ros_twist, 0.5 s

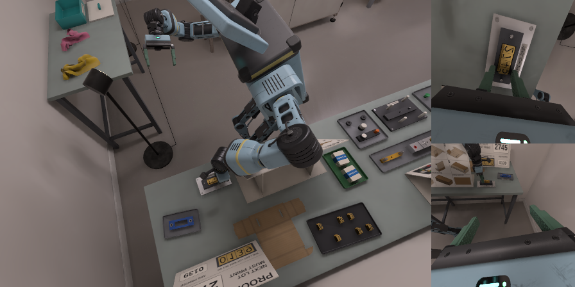R 481 -114 321, 14 86 -50, 95 2 31, 110. L 387 416 48, 16 2 -99, 5 -100 -1, 34. Base. Camera 416 710 988, -7 -45 -89, -95 30 -8

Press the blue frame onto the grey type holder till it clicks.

right_twist: {linear: {x: 0.000, y: 0.000, z: 0.000}, angular: {x: 0.00, y: 0.00, z: 0.00}}
right_gripper: {position: 0.110}
left_twist: {linear: {x: 0.063, y: 0.064, z: 0.108}, angular: {x: -0.01, y: -0.04, z: -0.07}}
left_gripper: {position: 0.058}
cmd_vel: {linear: {x: 0.000, y: 0.000}, angular: {z: 0.000}}
